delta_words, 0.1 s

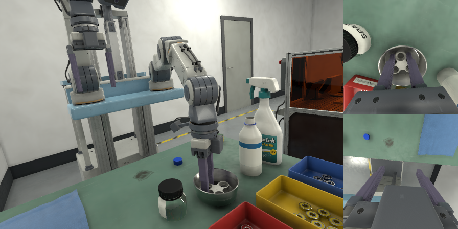R -216 21 536, 0 100 0, -83 0 -55, 80. L 62 298 427, 0 100 0, 50 0 87, 28. Camera 321, -3 23 97, 99 11 0

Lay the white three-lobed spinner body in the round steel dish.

R right 0 L down 5 tipaway 0 open 14
